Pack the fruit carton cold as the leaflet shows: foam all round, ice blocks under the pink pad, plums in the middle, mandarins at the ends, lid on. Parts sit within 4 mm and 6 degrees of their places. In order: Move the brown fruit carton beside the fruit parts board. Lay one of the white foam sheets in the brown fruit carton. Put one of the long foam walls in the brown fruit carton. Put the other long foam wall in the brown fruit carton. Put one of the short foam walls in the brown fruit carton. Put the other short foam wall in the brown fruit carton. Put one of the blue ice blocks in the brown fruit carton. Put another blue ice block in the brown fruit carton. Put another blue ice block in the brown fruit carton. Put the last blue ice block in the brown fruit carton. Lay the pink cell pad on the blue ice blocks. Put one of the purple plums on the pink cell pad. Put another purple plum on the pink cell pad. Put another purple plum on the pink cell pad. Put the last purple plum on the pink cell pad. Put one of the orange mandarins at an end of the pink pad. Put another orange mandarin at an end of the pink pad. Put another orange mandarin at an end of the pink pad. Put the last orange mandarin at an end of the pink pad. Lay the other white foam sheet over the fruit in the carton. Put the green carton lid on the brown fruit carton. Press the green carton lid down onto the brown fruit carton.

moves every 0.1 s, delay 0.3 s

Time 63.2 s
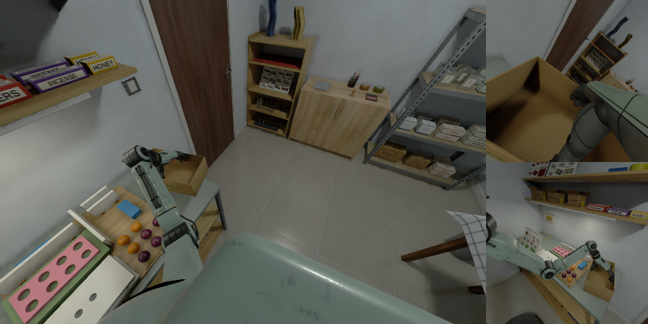C549 R405667384498600499526501597115t518484644i527637642m506629645r484637639e448644289 E434549

R489499492 B500500490
R489499492500498500500 B500500491
R489499492500498500500 B500500492
R490500492499498500500 B500500492
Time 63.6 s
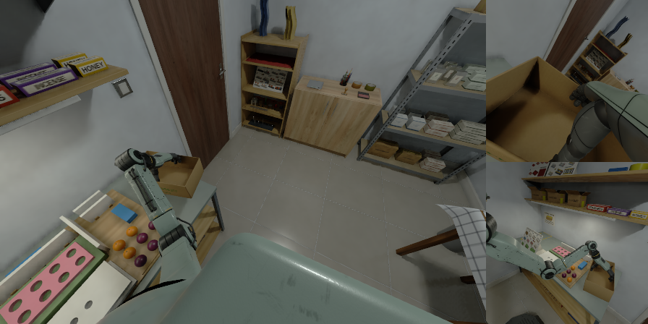C549 R400667380499600499522501597115t518484644i527637642m506629645r484637639e446644287 E434549

R492500493499498500500 B500500493
R493499494500498500500 B500500494
R493499494 B500500494
R494499495500499500500 B500500495
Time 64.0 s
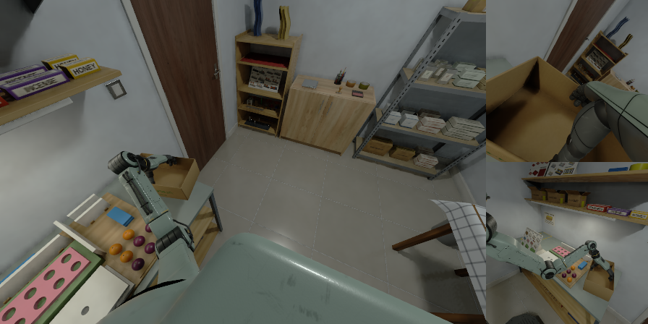C549 R395667376499600499520501598115t518484644i527637642m506629645r484637639e444644286 E434549

R494500495 B500500496
R494500495500499500500 B500500496
R496499496500499500500 B500500496
R497499497500499500500
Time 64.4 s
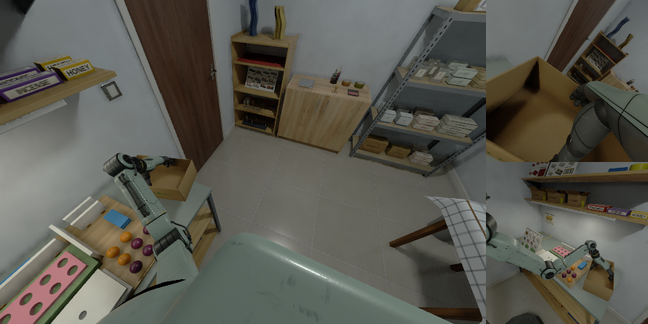C549 R392667374499600499517501598115t518484644i527637642m506629645r484637639e443644285 E434549

R497499498500499500500 B500500498
R497500497500499500500
R495500495500499500500
R492499491500498500500
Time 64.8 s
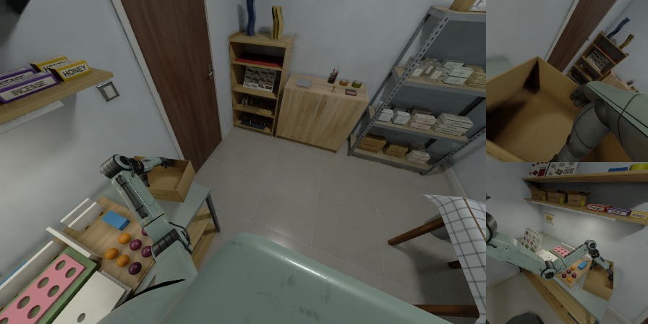C549 R390667372499600499516501599115t518484644i527637642m506629645r484637639e443644284 E434549

R495499493 B502500500
R501500496 B504500500
R505500498 B506500501
R506500498 B507500501
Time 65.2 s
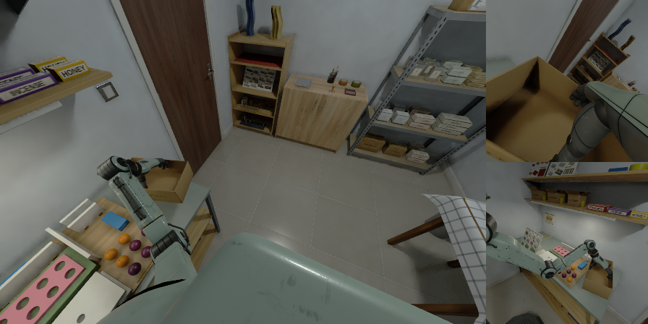C549 R387667370499600499514501599115t518484644i527637642m506629645r484637639e442645283 E434549

R507499497 B508500500
R508499496 B509500500
R510499496 B510500500
R511500495 B512500500
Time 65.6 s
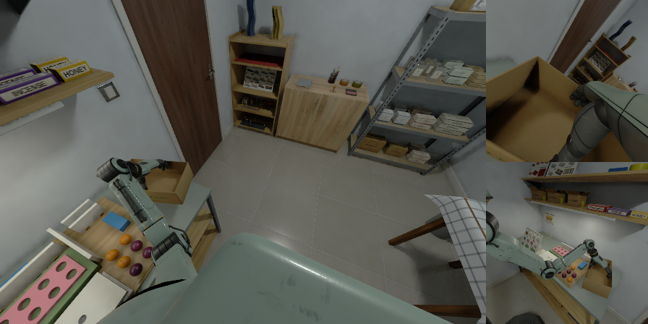C549 R389667369499600499514501599115t518484644i527637642m506629645r484637639e443646282 E434549

R511500495 B513500500
R512500495 B514500500
R513500494 B515500500
R514499494 B515500500
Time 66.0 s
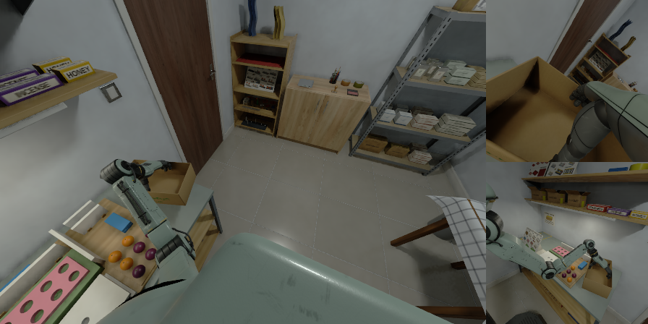C549 R393667367499600499514501599115t518484644i527637642m506629645r484637639e446648280 E434549

R515500494 B515500500
R515499493 B516500500
R514499493 B517500500
R514500493 B517500500
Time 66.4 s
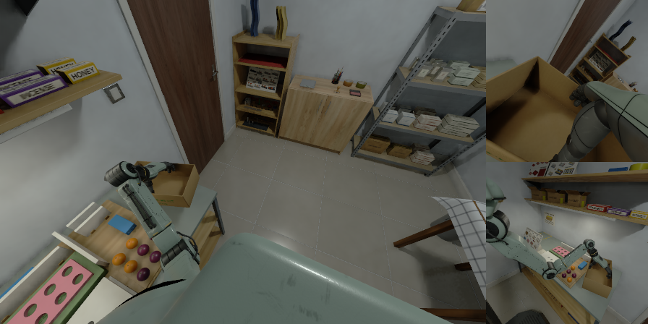C549 R399667364499600499513501599115t518484644i527637642m506629645r484637639e450651278 E434549

R514500494 B516500500
R515500494 B516500500
R515499494 B515500500
R514499493 B515500500
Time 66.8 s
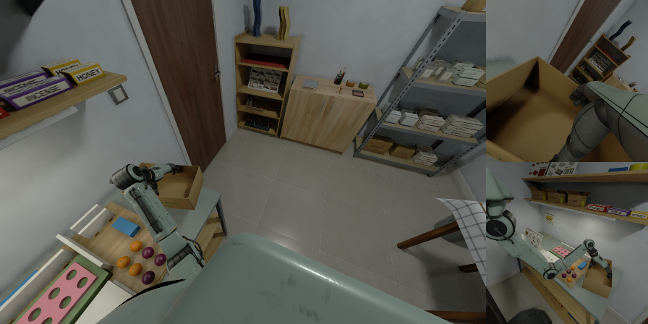C549 R405667361499600499513501599115t518484644i527637642m506629645r484637639e454654275 E434549

R512499494 B514500500
R511500495 B513500500
R511500495 B512500500
R511499495 B512500500
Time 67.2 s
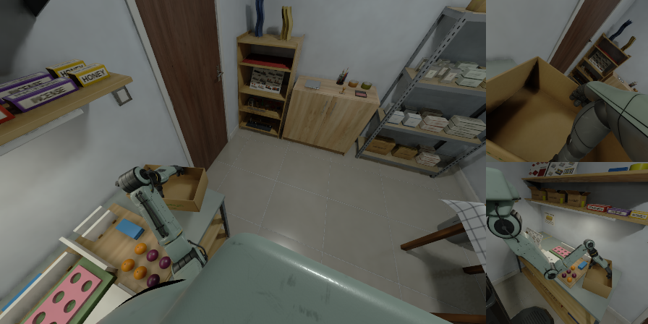C549 R412667358499600499513501599115t518484644i527637642m506629645r484637639e457657272 E434549

R510499496 B511500501
R508500496 B509500501
R506500497 B507500500
R506499497 B506500500
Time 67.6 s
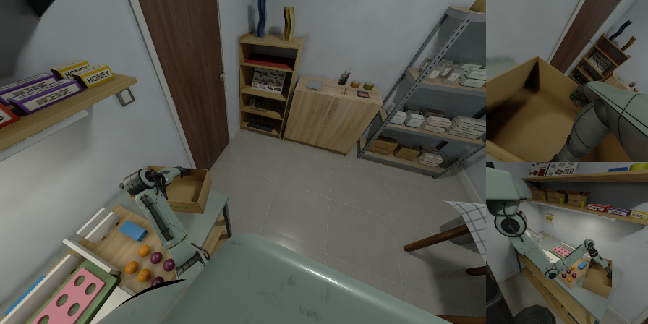C549 R416667356499600499514501599115t518484644i527637642m506629645r484637639e460659270 E434549

R505499498 B504500500
B503500500
R501499499
hold
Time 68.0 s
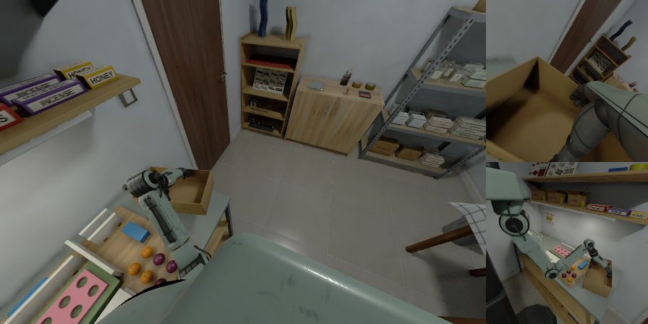C549 R419667355499600499514501599115t518484644i527637642m506629645r484637639e462660268 E434549

hold
E501500
E511501
E536505
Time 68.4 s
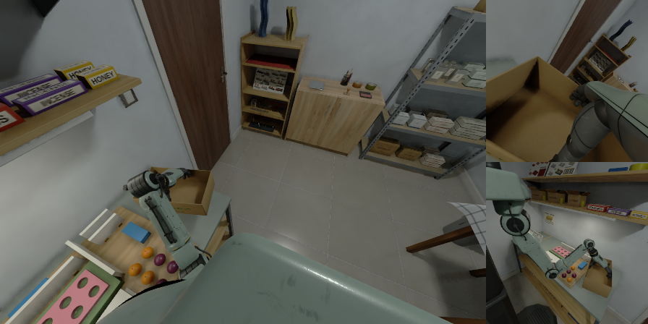C549 R420667354499600499514501599115t518484644i527637642m506629645r484637639e463660268 E434549

E569511
E602516
E624520
E634521
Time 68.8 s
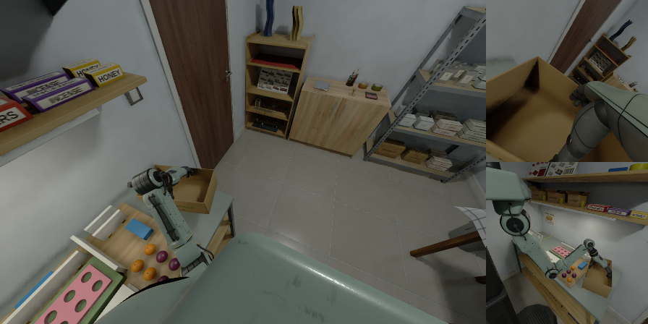C549 R426667358499600499518501598115t518484644i527637642m506629645r484637639e465660270 E437549

E628520
E609517
E576512
hold
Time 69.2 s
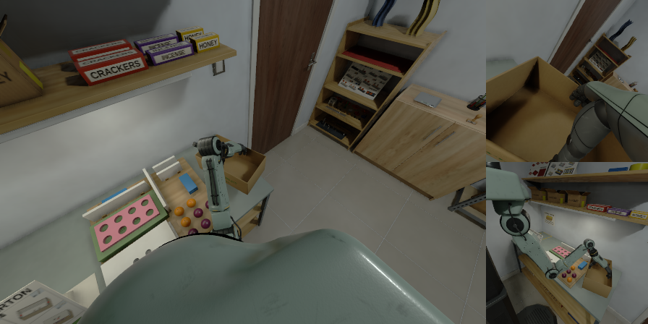C554 R495666379498600500562501578115t518484644i527637642m506629645r484637639e487658283 E465554

hold
hold
hold
hold
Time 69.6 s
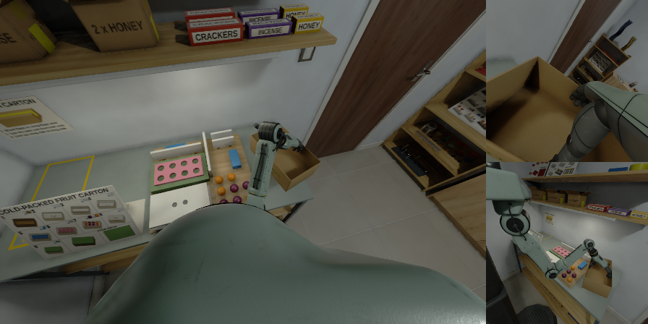C557 R551665370498600500587501548115t518484644i527637642m506629645r484637639e507657284 E487557

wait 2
R499502502500502500500
R497506505500503500500
R495510509500505500500
R494514512500508500500
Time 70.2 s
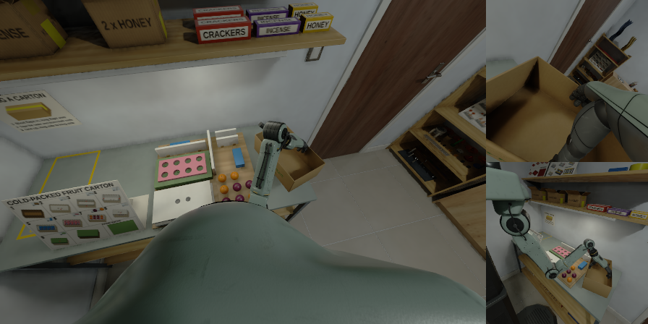C557 R553664369498600500588501547115t518484644i527637642m506629645r484637639e508657284 E488557

R492519516500510500500
R490523519501511500500
R491527519501511499500
R492530516500509499500
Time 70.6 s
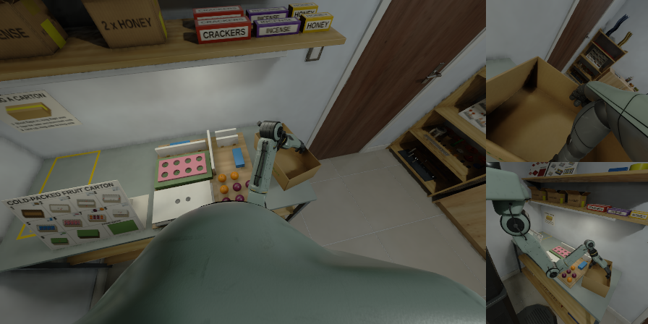C557 R552669373498600500592502539115t518484644i527637642m506629645r484637639e507657286 E488557

R495530510500506500500
R497529505501503500500
R500527501
R501524500
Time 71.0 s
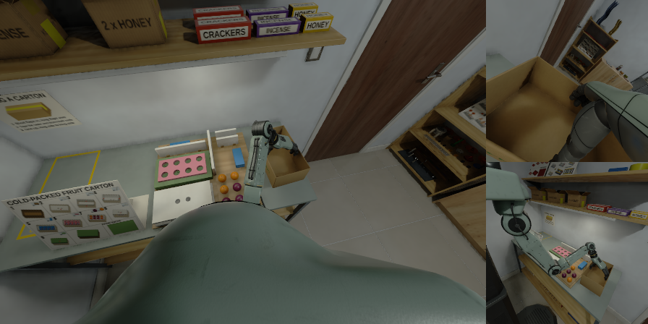C557 R548681380499600500597501524115t518484644i527637642m506629645r484637639e505655290 E488557

R501518500
R500513500
R500510500
R500508499
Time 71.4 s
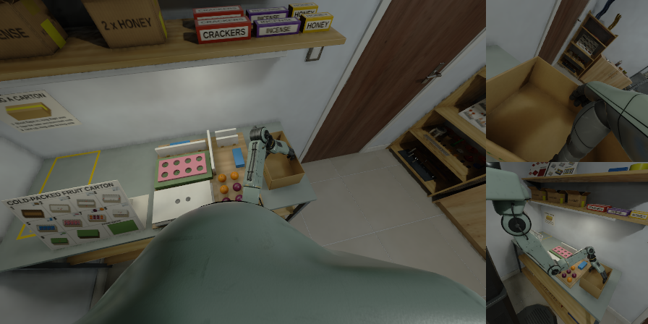C557 R547693382499600501598501521115t518484644i527637642m506629645r484637639e504655289 E488557

R500504499
R500501500
hold
hold
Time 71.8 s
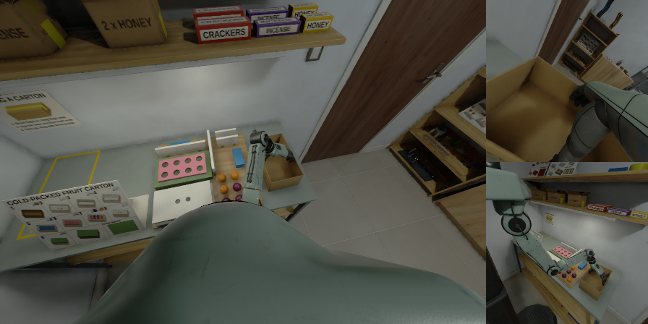C557 R547699382499600501598501521115t518484644i527637642m506629645r484637639e504656288 E488557

Rt500492497m499505499
Rt501493497i499499501m499500499r500499500
Rt501496500i496495504m499467496r499481502
Rt502500502i494490505m500440476r501431488
Rt501504503i495488505m502434456r502417458
Rt501508504i496493503m503458450r502438441
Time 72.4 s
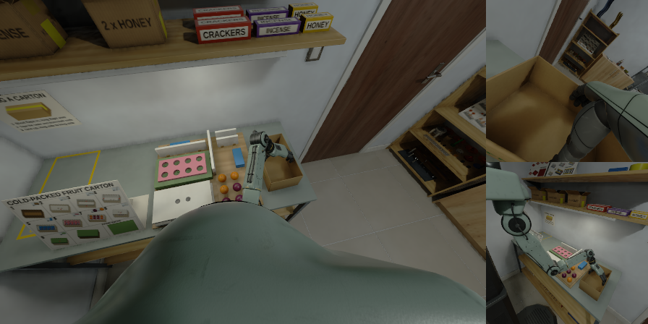C557 R547699382499600501598501521115t518483644i527637642m506628645r484637639e504656288 E488557

Rr502477454
Rt500502501
Rr501500494
hold
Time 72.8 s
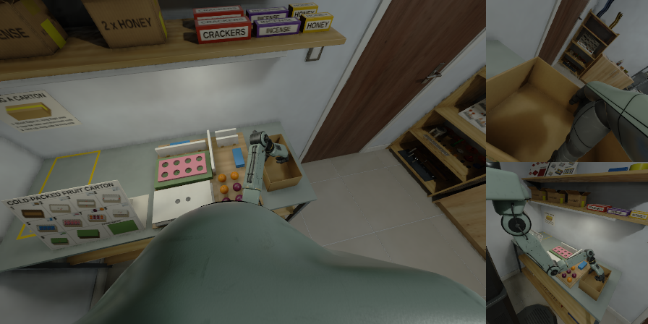C557 R547699382499600501598501521087t520484646i521626648m507557604r485551601e504656288 E488557

hold
R500495500t500502501i500493502
R500488501t500505502i500489502
R500481501t500509501i500487501
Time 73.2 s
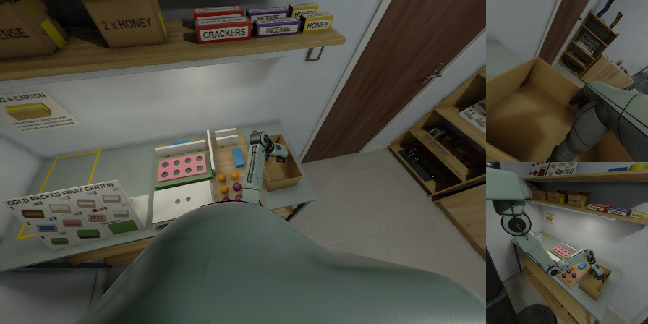C557 R547699382499600501598501521083t520487647i520625648m508553590r487548580e504656288 E488557

R500475500t500510501i500489500
R499466500t500510500i500490500
R497461498500498500500t500510500i500490500
R490463495499493500500t500511500i500489500
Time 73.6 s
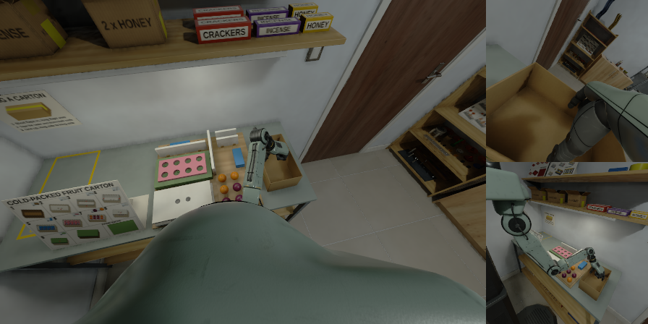C557 R547693382499600501598501521069t520494649i520612650m508553590r487548580e504656289 E488557

R482470492499488500500t500511500i500489500
R477482490500484500500t500511500i500489500
R475492489500482500500t500510500i500489500
R475497490499482500500t499510500i500489500
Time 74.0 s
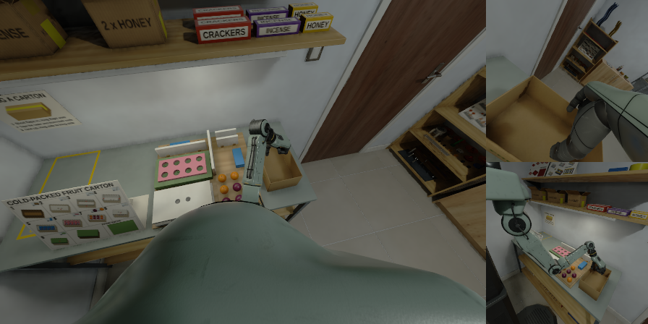C557 R544677381499600501596500528050t520507649i520599650m508553590r487548580e504655291 E488557

R475498490499482501500t500510500i500495500
R475498490500482501500t500510500i500495500
R475498490500483500500t500499500i500498500
R475499489500483500500t500506498i501489498m500500498r500500498
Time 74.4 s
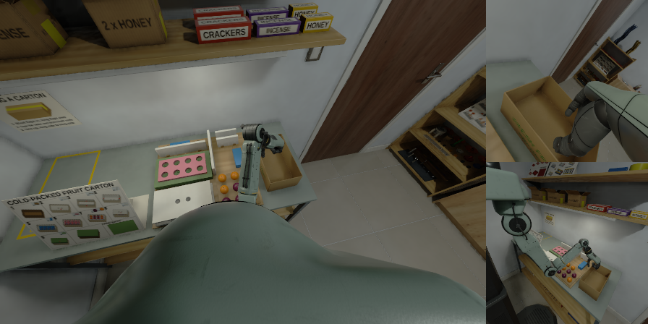C557 R534673377499600501585500553031t519519649i520586650m508553590r487548580e501658284 E488557

R475500489500482501500t500501500i500499500m500499500r500501500
R475500489499482501500t500505500m500500501r500500501
R476499489499483501500t500500501i500502500m500500501r500500501
R476498489500483501500t501511498i501490498m500500498r500500498
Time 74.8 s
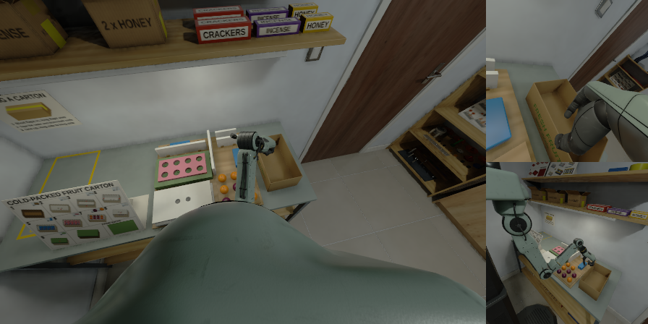C557 R522672372499600500568500574021t520526648i521579649m508553589r487548579e499661275 E488557

R475497489500482501500t500502500i500501500m499500500r500500499
R475497489500482500500m500500501
R476498489500483500500r500500501
R476498489500482501500
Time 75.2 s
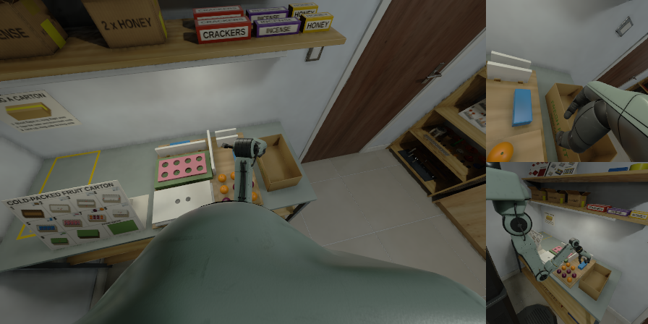C557 R511671367499600500545501589013t520532648i521576649m508552588r487549579e498663268 E488557

R475498490499482501500
R475499490500482501500
R474501489500483501500
R474501488499483501500
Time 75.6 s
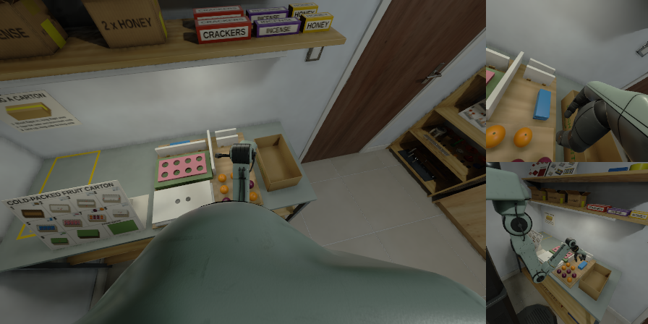C557 R500670363500600500519500598018t520530649i520582650m508553590r487549579e497664262 E488557

R474501488499482501500
R475502488500482501500
R475503488500482500500
R474503487500482500500
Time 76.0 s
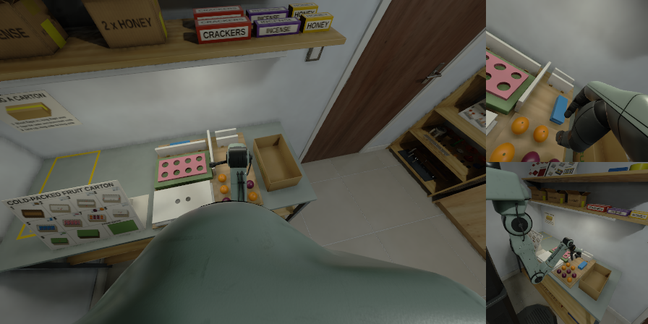C557 R489670358499600499492501600018t520530649i520582650m508553590r487549579e496665259 E488557

R474503487499483501500
R475504487499483501500
R475505488500482501500
R475505488500482501500
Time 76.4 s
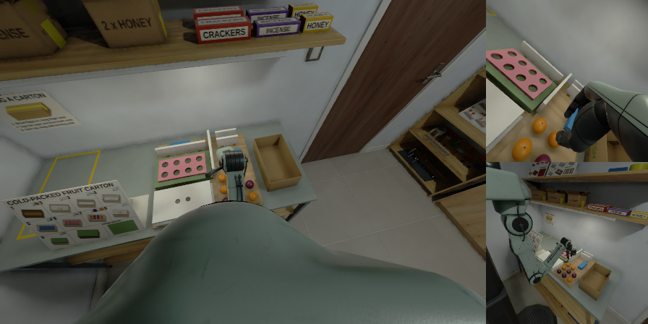C557 R477672352500600499465501594018t520530649i520582650m508553590r487549579e496665256 E488557

R475505487499483501500
R474505487499483500500
R474504487500482500500
R474504487500482501500
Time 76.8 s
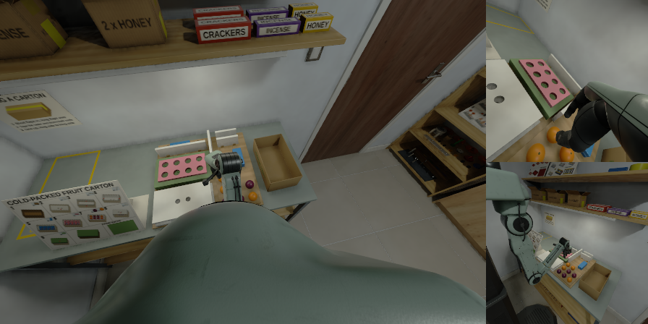C557 R465674347500600499441501581018t520530649i520582650m508553590r487549579e495665254 E488557

R474504487499483501500
R475504487499483501500
R475504487500482501500
R475504487500482500500
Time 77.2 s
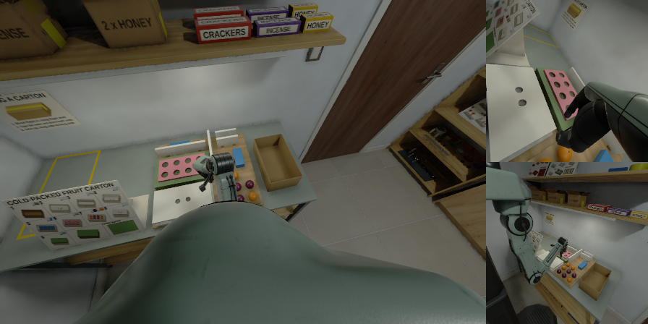C557 R454676341501600499422501562018t520530649i520582650m508553590r487549579e495665254 E488557

R475503486500482500500
R475503487499483501500
R476504488499483501500
R476507488499483501500
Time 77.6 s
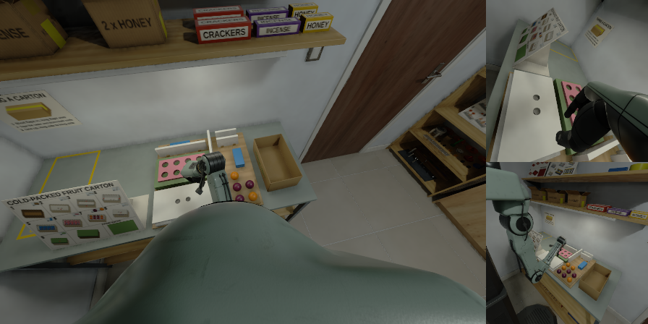C557 R442677335502600499408502538018t520530649i520582650m508553590r487549579e493665257 E488557

R477509489500484501500
R480513491500485500500
R483517493500486500500
R485520495500487501500
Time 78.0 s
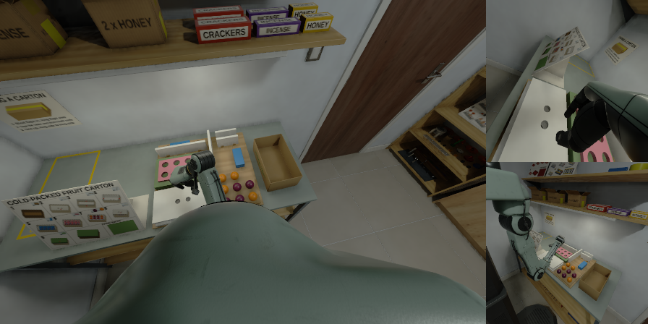C557 R431680330501600499401501513018t520530649i520582650m508553590r487549579e491664260 E488557

R487522495500488501500
R489520495499489501500
R491517496500491500500
R494513498500493500500
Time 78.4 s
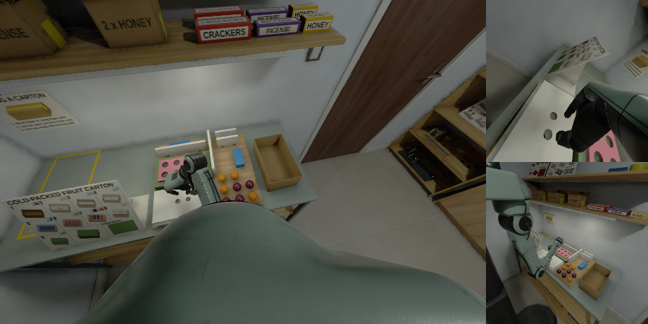C557 R424688327502600499400502491018t520530649i520582650m508553590r487549579e488664262 E488557

R496509498500495501500
hold
R500501500500500500500
hold
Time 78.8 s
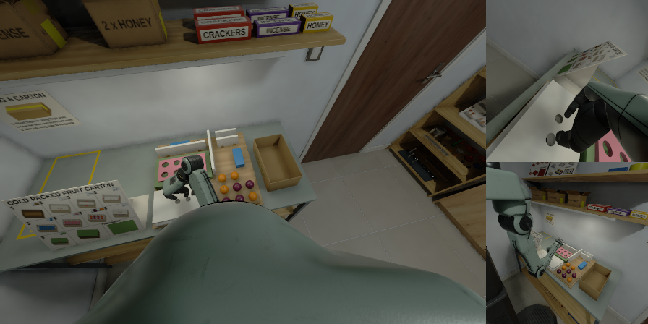C557 R420695325502600499402502478018t520530649i520582650m508553590r487549579e487664264 E488557

hold
R500505499
R500510499
R500515499
R499518500
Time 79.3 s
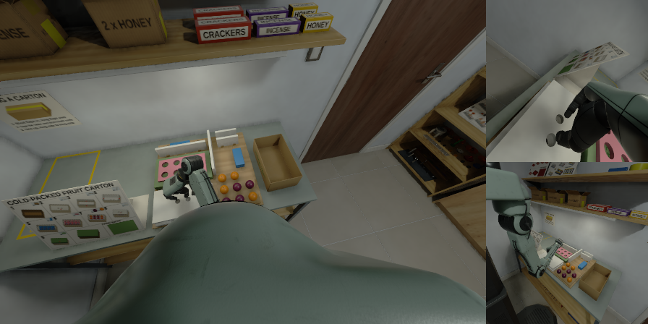C557 R420696325501600499403501478018t520530649i520582650m508553590r487549579e487664264 E488557

R500517499
R500513499
R501509500
R501507500
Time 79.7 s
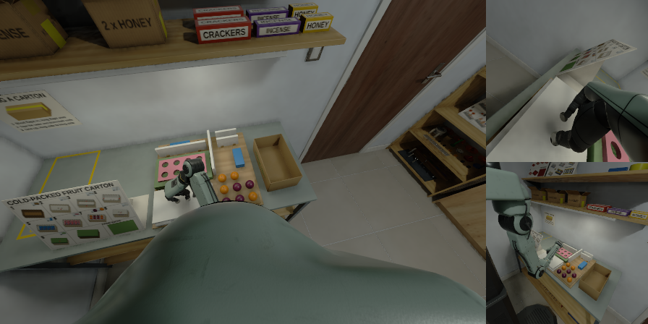C557 R419702325502600499403501478018t520530649i520582650m508553590r487549579e488664262 E488557

R500504500
hold
hold
Rt500503500i500499500
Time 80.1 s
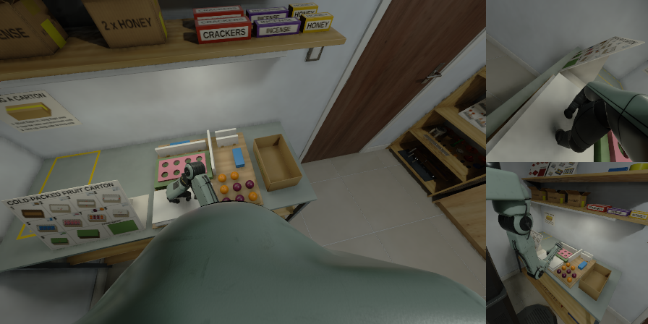C557 R420707325501600499403501478018t520530649i520582650m508553590r487549579e488664261 E488557

Rt500506500i500496500
hold
Rt500506500i500496500
Rt500506500i500496500
Rt500503500i499500500
Rt500506498i500495499m500500499r500500499
